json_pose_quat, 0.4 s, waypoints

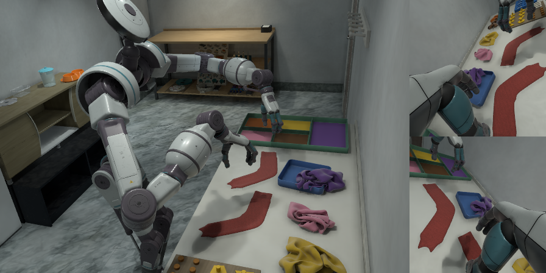R 523 -95 197, 0 0 -100, 90 43 0, 75, tips 22 11 153, 30 105 154, 6 107 154. L 642 264 195, 0 0 -100, -54 84 0, 76, tips 22 -10 153, 30 -107 155, 6 -107 154. Base. Camera 716 -1452 1024, -21 87 -45, 98 20 -7
{"right": {"position": [0.523, -0.095, 0.197], "rotation": [0.001, -0.532, -0.847, 0.001], "gripper": 0.075, "thumb": [0.022, 0.011, 0.153], "index": [0.030, 0.105, 0.154], "middle": [0.006, 0.107, 0.154]}, "left": {"position": [0.642, 0.264, 0.195], "rotation": [0.001, -0.284, 0.959, 0.000], "gripper": 0.076, "thumb": [0.022, -0.010, 0.153], "index": [0.030, -0.107, 0.155], "middle": [0.006, -0.107, 0.154]}, "base": [0.000, 0.000, 0.000]}

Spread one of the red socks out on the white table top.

{"right": {"position": [0.511, -0.038, 0.157], "rotation": [0.002, -0.491, -0.871, 0.000], "gripper": 0.061, "thumb": [0.022, 0.017, 0.153], "index": [0.030, 0.099, 0.154], "middle": [0.006, 0.104, 0.154]}, "left": {"position": [0.639, 0.281, 0.156], "rotation": [0.002, -0.181, 0.984, 0.000], "gripper": 0.063, "thumb": [0.022, -0.016, 0.153], "index": [0.030, -0.102, 0.154], "middle": [0.006, -0.103, 0.154]}}
